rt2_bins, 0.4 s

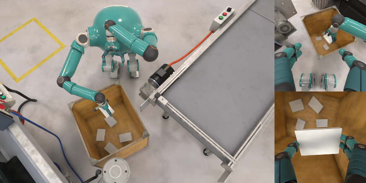R 590 -101 416, -1 -1 -100, -76 -65 1, 104, tips 0 -64 146, 12 57 147, -12 57 147. L 395 -1 758, 61 0 -79, 0 -100 0, 100, tips 0 59 145, 12 -57 147, -12 -58 147. Camera 1094 176 1861, -41 -2 -91, 1 100 -3

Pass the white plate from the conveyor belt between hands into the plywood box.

0 128 128 111 129 126 128 75 128 128 128 128 128 128 128 128 128 130 128 116 128 128 128 52 128 128 128 128 128 128 128 128 128
